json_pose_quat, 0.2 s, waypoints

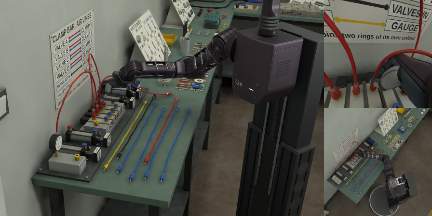R 397 -567 107, 51 7 -86, 16 -99 1, 0, tips 17 32 104, 14 48 105, 5 38 53, -8 35 48, -18 35 43. Base. Camera 1131 990 924, -50 -74 -45, -84 55 3
{"arm": {"position": [0.397, -0.567, 0.107], "rotation": [0.016, -0.961, -0.081, -0.265], "gripper": 0.000, "thumb": [0.017, 0.032, 0.104], "index": [0.014, 0.048, 0.105], "middle": [0.005, 0.038, 0.053], "ring": [-0.008, 0.035, 0.048], "little": [-0.018, 0.035, 0.043]}, "base": [0.000, 0.000, 0.000]}

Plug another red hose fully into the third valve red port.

{"arm": {"position": [0.397, -0.568, 0.108], "rotation": [0.019, -0.962, -0.079, -0.259], "thumb": [0.015, 0.045, 0.100], "index": [0.015, 0.036, 0.101], "ring": [-0.008, 0.036, 0.047], "little": [-0.018, 0.035, 0.044]}}
